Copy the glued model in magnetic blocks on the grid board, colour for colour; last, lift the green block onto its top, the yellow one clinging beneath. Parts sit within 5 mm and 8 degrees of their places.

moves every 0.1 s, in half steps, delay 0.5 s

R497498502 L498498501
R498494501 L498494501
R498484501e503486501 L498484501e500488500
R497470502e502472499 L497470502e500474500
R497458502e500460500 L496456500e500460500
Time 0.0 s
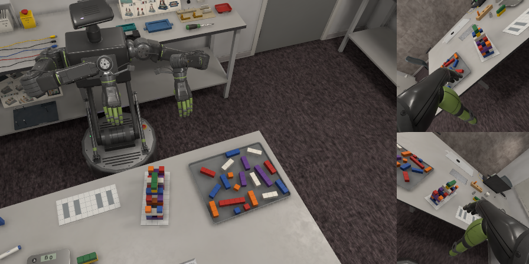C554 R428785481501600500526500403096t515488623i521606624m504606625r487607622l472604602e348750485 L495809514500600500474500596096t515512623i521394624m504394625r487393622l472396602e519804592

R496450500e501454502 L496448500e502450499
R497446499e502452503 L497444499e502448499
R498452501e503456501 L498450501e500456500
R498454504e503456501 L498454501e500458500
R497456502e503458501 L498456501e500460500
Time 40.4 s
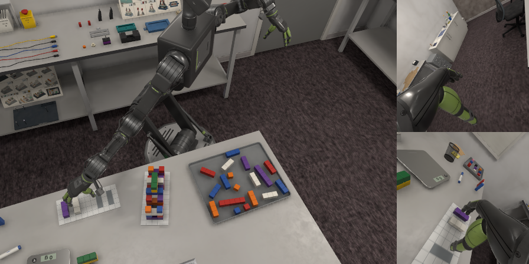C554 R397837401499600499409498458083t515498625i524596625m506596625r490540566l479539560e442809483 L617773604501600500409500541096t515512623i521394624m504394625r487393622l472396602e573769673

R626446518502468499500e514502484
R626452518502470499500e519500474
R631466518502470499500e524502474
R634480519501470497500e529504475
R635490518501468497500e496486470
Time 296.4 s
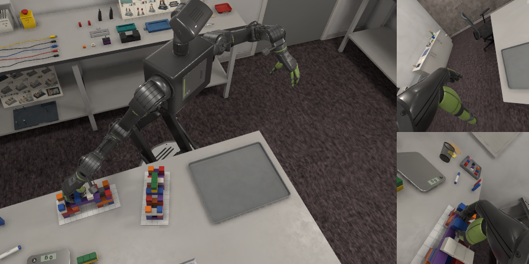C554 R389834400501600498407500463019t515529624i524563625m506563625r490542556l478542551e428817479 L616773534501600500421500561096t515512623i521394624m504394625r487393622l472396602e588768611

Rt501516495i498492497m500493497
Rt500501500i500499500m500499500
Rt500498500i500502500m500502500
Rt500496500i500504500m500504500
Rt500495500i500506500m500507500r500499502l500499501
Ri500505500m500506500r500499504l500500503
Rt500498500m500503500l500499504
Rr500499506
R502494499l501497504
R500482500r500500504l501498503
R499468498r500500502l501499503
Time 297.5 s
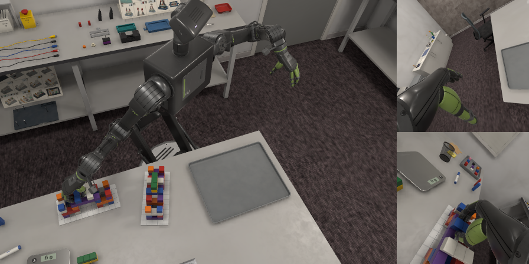C554 R389834400501600498407500463031t515524624i524569625m506569625r490541558l478541552e428817479 L616773534501600500421500561096t515512623i521394624m504394625r487393622l472396602e588768611

R499458498e478488488
R488458491r500500501
R463470478
R440490464501502502500
R426512456501504502500
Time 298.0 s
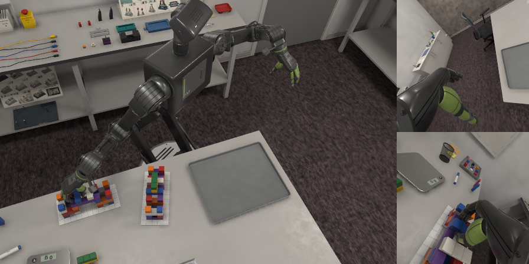C554 R389832401501600498407500463034t515523624i524571625m506571625r490540565l479539558e427817478 L616773534501600500421500561096t515512623i521394624m504394625r487393622l472396602e588768611

R436530462
R464542480
R489536493
R500518500
hold
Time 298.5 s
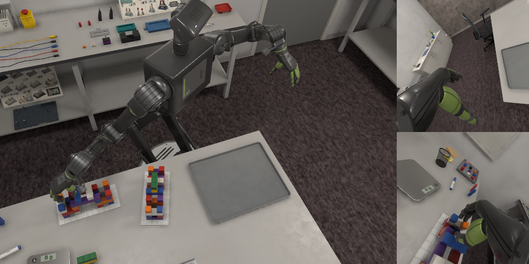C554 R379825395500600499407500464034t515523624i524571625m506571625r490540566l479539559e420813472 L616773534501600500421500561096t515512623i521394624m504394625r487393622l472396602e588768611

hold
hold
hold
hold
R502498499
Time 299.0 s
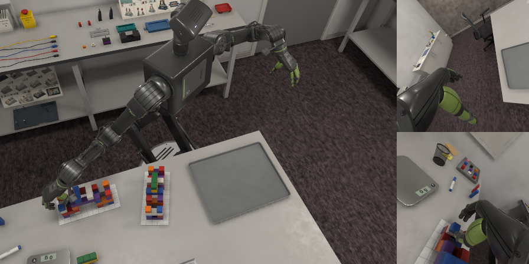C554 R372833391500600499407500464034t515523624i524571625m506571625r490540566l479539559e419812468 L616773534501600500421500561096t515512623i521394624m504394625r487393622l472396602e588768611

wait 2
R505500492
R506506487501498502500
R505518490
R502528496
R502530499
R502526499e501502506
R502516499
hold
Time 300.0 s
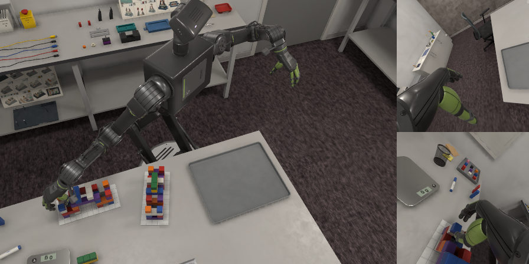C554 R373833390500600499407500464034t515523624i524571625m506571625r490540566l479539559e419812468 L616773534501600500421500561096t515512623i521394624m504394625r487393622l472396602e588768611

hold
hold
Rt500504500i500496500m500495500
hold
Rt500504500i500496500m500495500
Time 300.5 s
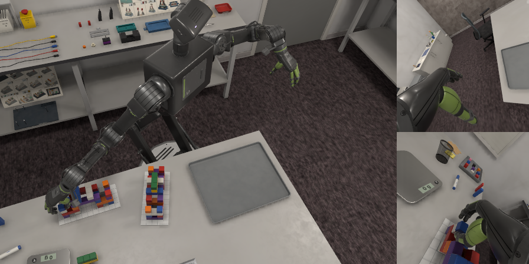C554 R373840389499600499407499463034t515523624i524571625m506571625r490540566l479539559e421813469 L616773534501600500421500561096t515512623i521394624m504394625r487393622l472396602e588768611

Rt500504500i500496500m500495500
Ri500496500m500495500
Rt500499500i500496500m500499499
Ri500496500m500500499
Ri500496500
Ri500495500
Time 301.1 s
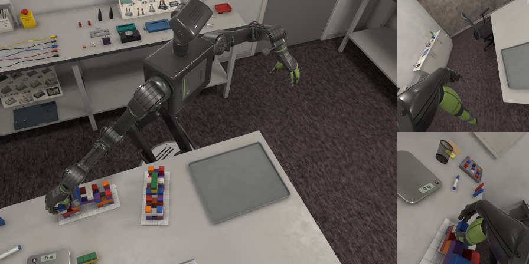C554 R373840389499600499407499463025t515527624i524566625m506566626r490540566l479539559e421813469 L616773534501600500421500561096t515512623i521394624m504394625r487393622l472396602e588768611

Ri500495500
Ri500495500
Ri500495500
Ri499495500
Rt500506499i499497499m500498499
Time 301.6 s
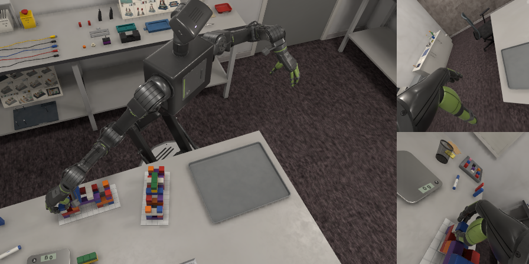C554 R373840389500600499407499463022t515526624i524560625m506564625r490540566l479539559e421813469 L616773534501600500421500561096t515512623i521394624m504394625r487393622l472396602e588768611

Rt501516496i498494497m500493498r500500497l500501498
Rl501500497
Rt501515496i499495498m500490497r500500497l501500497
Rt501517495i499494498m499488495r500500497l501501498
Rt501519494i498494497m499487494r500500497l501500498
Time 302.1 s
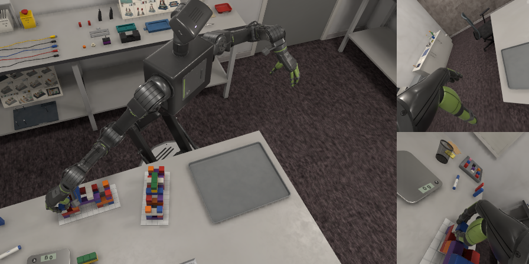C554 R373840389500600499407499463018t515526624i524553626m506564625r490540566l479539559e421813469 L616773534501600500421500561096t515512623i521394624m504394625r487393622l472396602e588768611

Rt501520493i498493497m499485494r500500497l500500498
Rt501521493r500500497l500500498
Rt501516495i499496499m500489496
Rt500505499i500499500m500496499r500500501l501500500
Rt500499500i500501500m500501500l501500501
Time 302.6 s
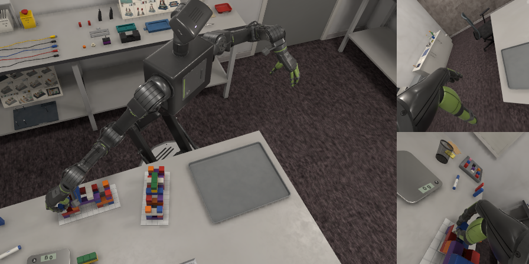C554 R373840389499600499407499463011t516531624i523550624m506564625r490540562l479539556e421813469 L616773534501600500421500561096t515512623i521394624m504394625r487393622l472396602e588768611

Rt500497500i500503500m500503500
Rt500495499i501506500m500505499l500500501
Rt500491500i501519501m501508499r500500502l500500502
Rt500494501i501518501m501505500r500501503l500500503
Rt500498501m501501500r500501503l500500503
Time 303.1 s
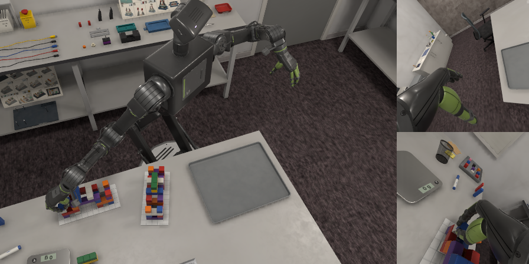C554 R373840389499600499407499463011t515531624i523549624m505565626r490540559l479540553e421813469 L616773534501600500421500561096t515512623i521394624m504394625r487393622l472396602e588768611

R500496500m500498500r500500502
R500486500i500502500r500500502l500500502
R502474499
R502464499r500500501
R500460500
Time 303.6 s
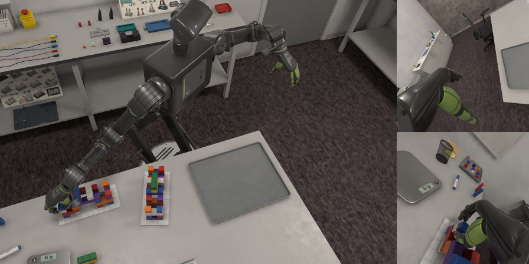C554 R373840389500600499407499463034t515522624i524568625m506573625r490540563l479540557e421813469 L616773534501600500421500561096t515512623i521394624m504394625r487393622l472396602e588768611

R500472500r500500501
hold
R502498499
hold
R502496499t500494500i500506500m500506500
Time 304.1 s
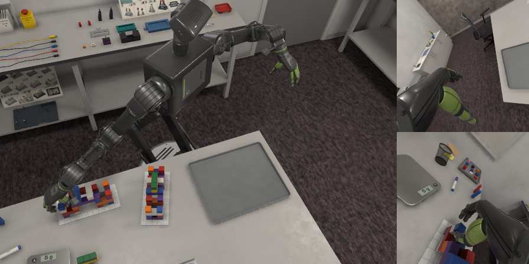C554 R373835390500600499407499464033t515523624i524571625m506571625r490540565l479540559e420812468 L616773534501600500421500561096t515512623i521394624m504394625r487393622l472396602e588768611

R502486499500490500500t500482500i500518500m500518500
R503476501500478500500t500474500i500523501m500526500
R504474502500466500500i500518500
R506476506500456500500i500510500
R508480509500452500500m500502500
R512482512500452500500
R515486512499454498500
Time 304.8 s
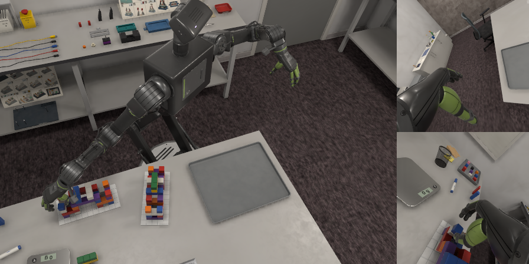C554 R373831389500600499408499461048t515516625i524578625m506579625r490541566l479540559e418811468 L616773534501600500421500561096t515512623i521394624m504394625r487393622l472396602e588768611

R517490513499452498500
R518494515500452500500
R517494516500454500500
R517496516501454497500
R517498516501452497500
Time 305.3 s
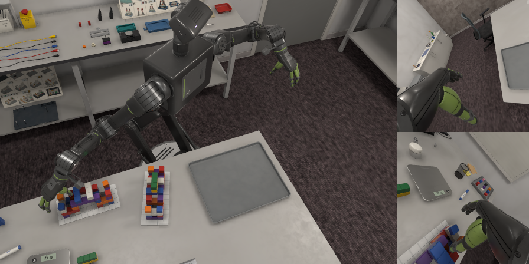C554 R375825391499600499430499429088t515495624i524598626m506598625r490541566l479540559e413807476 L616773534501600500421500561096t515512623i521394624m504394625r487393622l472396602e588768611

R518498515500452500500
R518498515500452500500
R518500515500454500500
R517500516500454500500
R518502517500452500500
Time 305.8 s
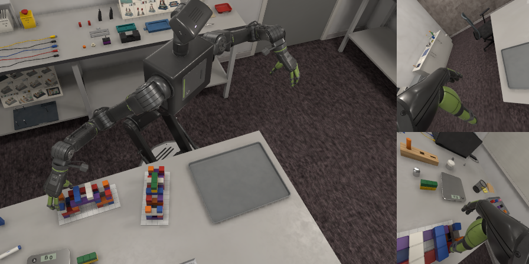C554 R379824395500600499467499406088t515495624i524598626m506598625r490541566l479540559e410803485 L616773534501600500421500561096t515512623i521394624m504394625r487393622l472396602e588768611

R520502518500456500500
R519508516502470499500
R517512513502486499500
R510508505
R504502500500498500500
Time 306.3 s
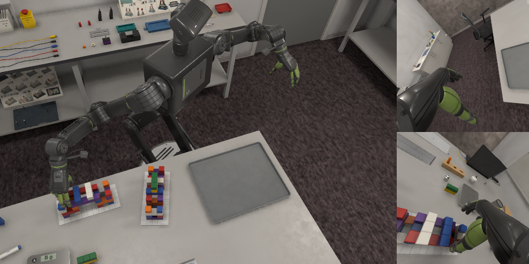C554 R384824400500600499511499401088t515495624i524598626m506598625r490541566l479540559e407798489 L616773534501600500421500561096t515512623i521394624m504394625r487393622l472396602e588768611

hold
R500500500500500500500
hold
R501498497
R503502493
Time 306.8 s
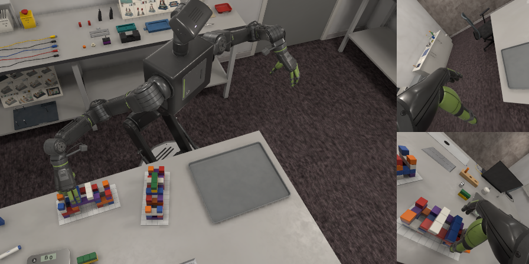C554 R388826404500600499534499406088t515495624i524598626m506598625r490541566l479540559e406797491 L616773534501600500421500561096t515512623i521394624m504394625r487393622l472396602e588768611

R505508492
R505520492
R502532496
R502536499
R500528500
